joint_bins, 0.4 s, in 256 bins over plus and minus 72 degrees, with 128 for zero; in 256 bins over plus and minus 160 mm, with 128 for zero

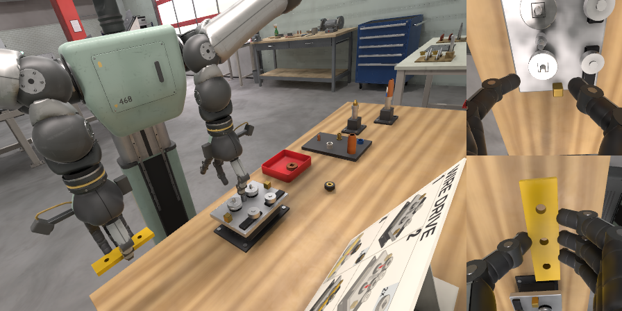R joints 124 42 -127 122 -66 14 -24, 453 -221 154, 0 0 -100, -99 -16 0, 24, tips 0 -21 145, 23 20 146, 0 20 146, -23 20 146. L joints 111 20 -111 118 -69 11 7, 430 58 136, 0 0 -100, 100 2 0, 48, tips 0 34 145, 23 -99 133, 0 -32 146, -23 -102 129. Torso joints 764. Base. Camera 897 -206 497, -76 46 -46, 58 79 -17

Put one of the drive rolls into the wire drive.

128 128 128 128 128 128 128 18 128 128 128 128 128 128 128 128 128 128 128 128 131 137 126 129 126 131 137 99 128 128 128 128 129 129 128 128 128 128 128 128 128 128 128 128
